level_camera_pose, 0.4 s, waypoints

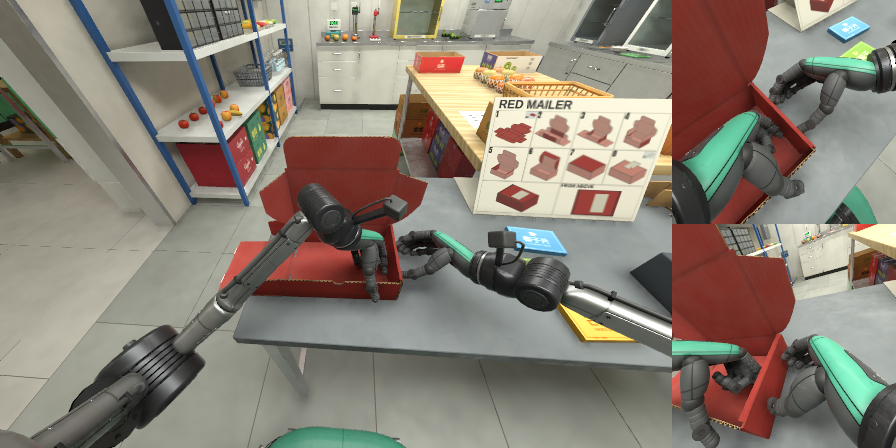R 138 395 292, -82 57 8, 9 0 100, 61, tips 14 8 124, 21 86 125, 4 84 125, -12 85 122, -28 86 109. L 85 402 244, 29 84 -46, -40 -33 -86, 52, tips 15 1 124, 12 -87 126, 6 -44 73, -10 -40 65, -21 -40 58. Base. Head 4 32. Camera 441, -1 70 71, 100 1 0
R534599323418557508509500600061t500500500i500500500m500500500r500500500l500500500 L521600311529584454460467414052t500500500i500500500m500500500r500500500l500500500 B500500500 E500500

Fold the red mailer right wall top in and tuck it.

R533599323418557507509501600067t505493500i501498500 L523600309533584457466468412048t500495500i502498500m500500499l499500499
